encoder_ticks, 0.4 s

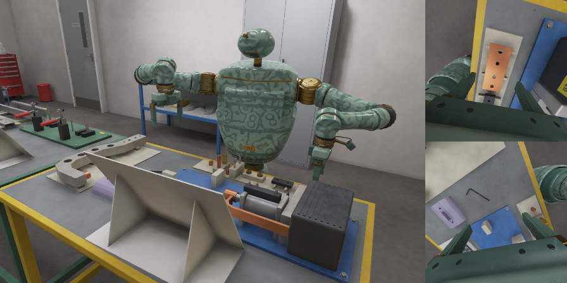R joints 117 66 -90 118 147 -124 37, 422 -303 218, 0 0 -100, -87 50 0, 110. L joints 77 64 -70 118 120 -115 -13, 434 300 78, 0 0 -100, 97 -24 0, 86. Torso joints 277. Base. Camera 1391 193 545, -89 -28 -36, -30 95 2
3381,2794,1021,3390,3722,632,2471,110,2929,2777,1251,3394,3410,737,1897,86,277,0,0,2048

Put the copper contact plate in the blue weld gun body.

3381,2793,1020,3390,3721,631,2472,110,2912,2777,1251,3393,3387,753,1890,86,277,0,0,2048
